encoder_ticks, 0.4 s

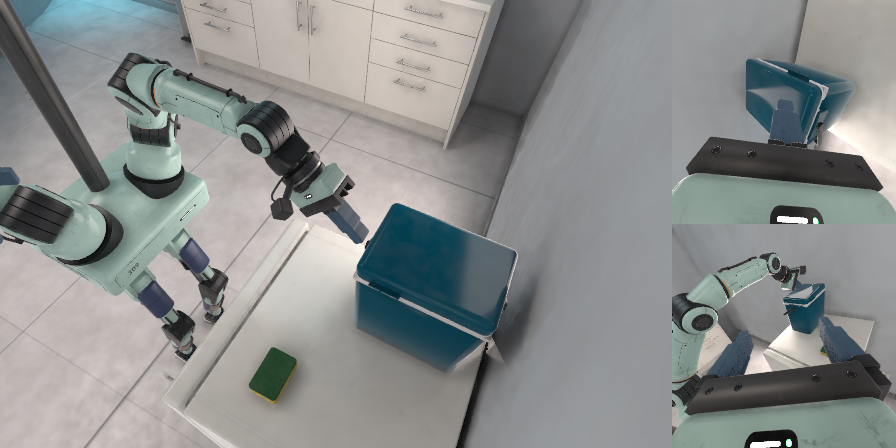R joints -4 -54 -23 126 41 61 104, 194 -252 446, 76 64 -13, 64 -77 -6, 94. L joints -56 51 -65 57 21 44 94, 629 13 342, 75 -2 -67, -66 2 -75, 0. Torso joints 340. Camera 761 -360 877, -26 55 -79, 89 45 3
1999,1434,1781,3479,2511,2737,3229,94,1410,2626,1305,2699,2289,2547,3121,0,340

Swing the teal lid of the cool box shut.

1999,1436,1780,3480,2511,2736,3228,94,1216,2542,1192,2862,2253,2548,3124,85,341
